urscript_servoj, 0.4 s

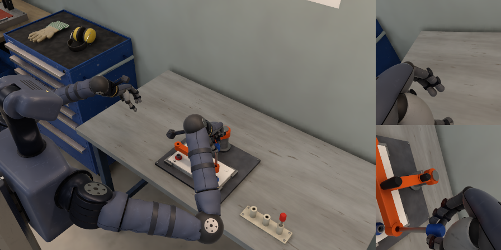R joints 62 51 -42 113 53 -88 3, 572 -266 219, 21 -34 -92, 83 55 -1, 14, tips 15 31 124, 24 60 126, 6 61 125, -10 43 56, -22 42 51. L joints 58 44 -49 118 38 -92 96, 578 178 184, 26 -38 -89, -83 -56 0, 42, tips 15 -18 124, 23 -75 125, 6 -76 125, -10 -40 66, -21 -39 60. Torso joints 721. Base. Camera -209 -845 1172, 55 51 -66, 67 -75 -1
servoj([1.0835, 0.8844, -0.7265, 1.9676, 0.9209, -1.5433, 0.0574]) # right
rq_move(217) # right
set_thumb([0.015, 0.031, 0.124]) # right
set_index([0.024, 0.060, 0.126]) # right
set_middle([0.006, 0.061, 0.125]) # right
set_ring([-0.010, 0.043, 0.056]) # right
set_little([-0.022, 0.042, 0.051]) # right
servoj([1.0207, 0.7761, -0.8551, 2.0571, 0.6551, -1.6118, 1.6749]) # left
rq_move(143) # left
set_thumb([0.015, -0.018, 0.124]) # left
set_index([0.023, -0.075, 0.125]) # left
set_middle([0.006, -0.076, 0.125]) # left
set_ring([-0.010, -0.040, 0.066]) # left
set_little([-0.021, -0.039, 0.060]) # left
set_torso([0.721])
set_base([0.000, 0.000, 0.0000])

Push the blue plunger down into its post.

servoj([1.0057, 0.9021, -0.7429, 1.9847, 0.8704, -1.4744, 0.0726]) # right
rq_move(255) # right
set_thumb([0.017, 0.047, 0.119]) # right
set_index([0.022, 0.051, 0.123]) # right
set_middle([0.006, 0.054, 0.122]) # right
set_ring([-0.010, 0.044, 0.056]) # right
set_little([-0.021, 0.042, 0.051]) # right
set_middle([0.005, -0.076, 0.125]) # left
set_ring([-0.010, -0.040, 0.065]) # left
set_little([-0.020, -0.039, 0.060]) # left
set_base([0.000, 0.000, -0.0001])
